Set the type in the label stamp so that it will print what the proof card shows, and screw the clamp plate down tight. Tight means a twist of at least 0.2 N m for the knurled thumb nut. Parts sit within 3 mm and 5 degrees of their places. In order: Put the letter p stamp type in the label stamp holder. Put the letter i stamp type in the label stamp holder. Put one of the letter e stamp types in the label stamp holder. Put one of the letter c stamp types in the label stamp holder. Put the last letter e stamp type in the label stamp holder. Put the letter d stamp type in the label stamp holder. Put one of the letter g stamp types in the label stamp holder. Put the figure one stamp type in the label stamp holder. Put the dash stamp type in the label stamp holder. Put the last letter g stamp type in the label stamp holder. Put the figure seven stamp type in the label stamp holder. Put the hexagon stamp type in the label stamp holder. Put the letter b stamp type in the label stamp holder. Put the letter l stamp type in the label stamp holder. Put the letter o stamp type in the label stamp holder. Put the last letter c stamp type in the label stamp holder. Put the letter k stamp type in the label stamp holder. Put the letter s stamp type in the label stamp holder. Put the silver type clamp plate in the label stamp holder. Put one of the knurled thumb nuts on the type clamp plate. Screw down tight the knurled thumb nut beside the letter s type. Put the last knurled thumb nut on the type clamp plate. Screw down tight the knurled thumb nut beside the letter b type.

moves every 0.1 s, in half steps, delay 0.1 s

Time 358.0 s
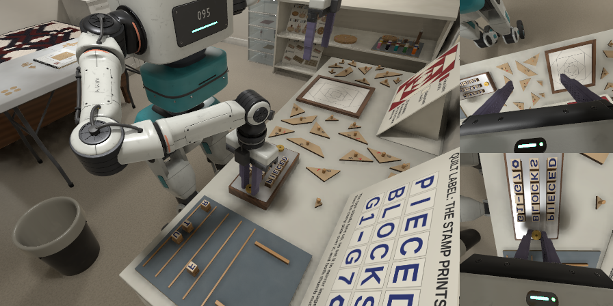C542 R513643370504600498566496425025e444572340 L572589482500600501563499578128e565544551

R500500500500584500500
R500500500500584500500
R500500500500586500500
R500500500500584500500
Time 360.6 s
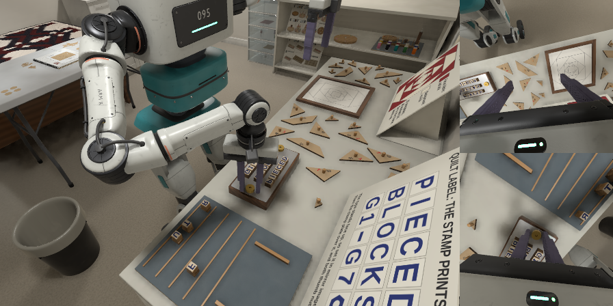C542 R510643372496600499402496520034e442583344 L572589482500600501563499578128e565544551

R502476501
R500460500
R498450499e505474489
R493450495e500462486
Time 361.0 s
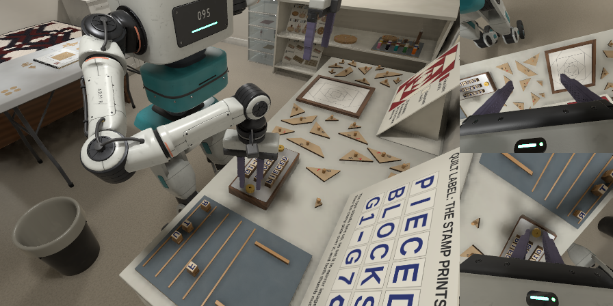C542 R510638372496600499402496520034e443581343 L572589482500600501563499578128e565544551

R487456494500500500540e494460484
R479462492500500500540
R469468488502500501540
R461470482502500501540e461464482
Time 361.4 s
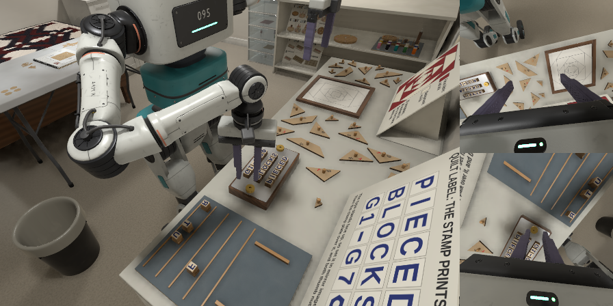C542 R506627370496600499402496520034e440573339 L572589482500600501563499578128e565544551

R454468478500500500540
R448466476500500500540
R443464477502500501540e441472490
R440462475500500503540
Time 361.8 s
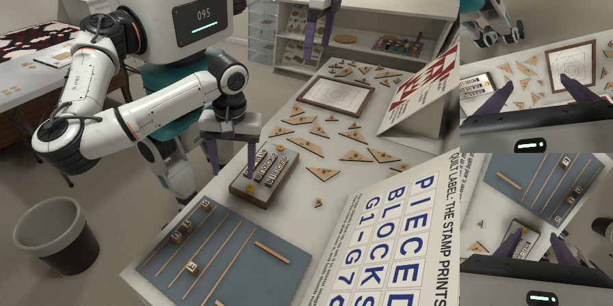C542 R496620365496600499402497520098e427565336 L572589482500600501563499578128e565544551

R438462474
R435462474
R435462474
R437464475
